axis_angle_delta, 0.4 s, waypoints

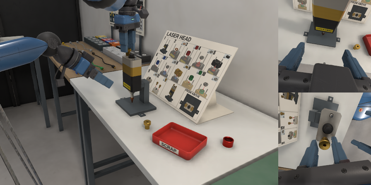R 553 215 242, 0 0 -100, -97 -25 0, 34. L 428 198 149, 75 -13 -65, -17 -99 0, 94. Base. Camera 15 -511 453, 58 71 -40, 77 -63 0

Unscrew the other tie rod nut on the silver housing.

right position: 0.0 0.0 0.0; rotation: 0.00 0.00 -1.00 54.6
base: 0.0 0.0 0.0
